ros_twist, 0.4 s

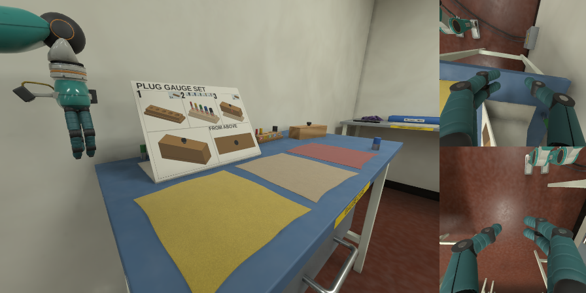R 315 -320 1005, 1 1 -100, 0 100 1, 36, tips 0 -27 146, 12 26 147, -12 26 147. L 213 567 961, -3 1 -100, -1 100 1, 40, tips 0 29 146, 12 -29 147, -12 -29 146. Base. Head 46 14. Camera 172 67 1063, 68 69 -25, 72 -70 0

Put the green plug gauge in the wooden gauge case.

right_twist: {linear: {x: 0.000, y: 0.000, z: 0.000}, angular: {x: 0.00, y: 0.00, z: 0.00}}
right_gripper: {position: 0.037}
right_thumb: {thumb_x: 0.000, thumb_y: 0.000, thumb_z: 0.000}
right_index: {index_x: 0.000, index_y: 0.000, index_z: 0.000}
right_middle: {middle_x: 0.000, middle_y: 0.000, middle_z: 0.000}
left_twist: {linear: {x: 0.004, y: 0.097, z: -0.009}, angular: {x: 0.01, y: 0.00, z: 0.63}}
left_gripper: {position: 0.040}
left_thumb: {thumb_x: 0.000, thumb_y: 0.000, thumb_z: 0.000}
left_index: {index_x: 0.000, index_y: 0.000, index_z: 0.000}
left_middle: {middle_x: 0.000, middle_y: 0.000, middle_z: 0.000}
cmd_vel: {linear: {x: 0.000, y: 0.000}, angular: {z: 0.000}}
head: {pan: 0.00, tilt: 0.00}
